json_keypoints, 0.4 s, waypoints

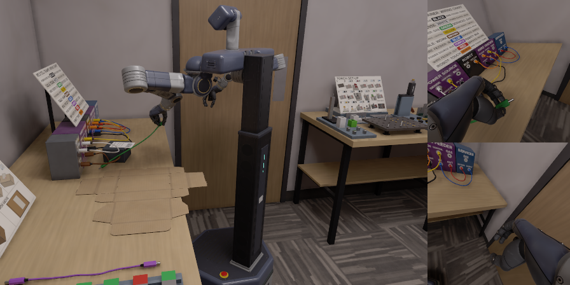R 378 -328 174, 2 21 -98, 100 -8 0, 29, tips 15 25 124, 24 69 125, 6 69 125, -10 40 66, -21 40 59. L 364 153 173, 14 -32 -94, -98 -21 -7, 9, tips 14 -33 125, 23 -57 126, 5 -57 125, -10 -42 56, -22 -42 51. Base. Camera -744 1367 667, 50 -79 -35, -84 -54 2
{"right": {"points": [376.0, -353.4, 291.5, 353.6, -326.1, 174.2, 402.6, -330.0, 174.2], "thumb": [14.7, 24.8, 124.2], "index": [23.8, 68.9, 125.0], "middle": [6.2, 69.0, 124.9], "ring": [-9.9, 40.3, 65.9], "little": [-21.1, 39.5, 59.5]}, "left": {"points": [347.6, 192.3, 284.9, 350.0, 150.4, 171.5, 378.6, 156.4, 173.7], "thumb": [14.2, -33.0, 124.5], "index": [23.2, -57.2, 125.6], "middle": [5.4, -57.4, 125.5], "ring": [-10.4, -42.0, 56.2], "little": [-21.8, -41.5, 50.7]}, "base": [0.0, 0.0, 0.000]}

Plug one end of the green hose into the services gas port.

{"right": {"points": [376.9, -353.6, 290.9, 354.4, -326.1, 173.7, 403.6, -330.1, 173.7], "thumb": [14.9, 24.6, 124.2], "index": [23.8, 68.5, 124.9], "middle": [6.1, 68.6, 124.9], "ring": [-9.9, 40.3, 66.0], "little": [-20.9, 39.5, 59.5]}, "left": {"points": [348.5, 192.3, 284.4, 355.4, 151.2, 171.4, 374.9, 155.3, 172.9], "thumb": [17.5, -55.3, 116.4], "index": [21.7, -47.0, 122.2], "middle": [5.2, -47.5, 120.6], "ring": [-10.6, -42.2, 56.1], "little": [-21.0, -40.7, 51.1]}, "base": [-90.9, 55.7, 0.003]}
